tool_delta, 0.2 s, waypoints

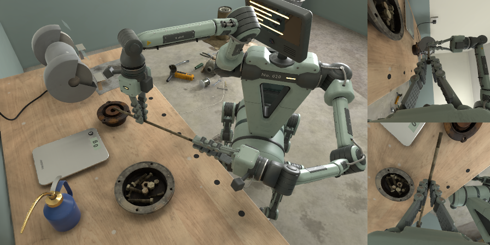R -130 559 607, 0 100 0, 49 0 87, 7. L 46 573 507, -87 0 49, -7 -99 -12, 12. Camera 715, 0 69 72, 100 0 0

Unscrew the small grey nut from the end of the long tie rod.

R500500500500500500494 L500500500500500448488
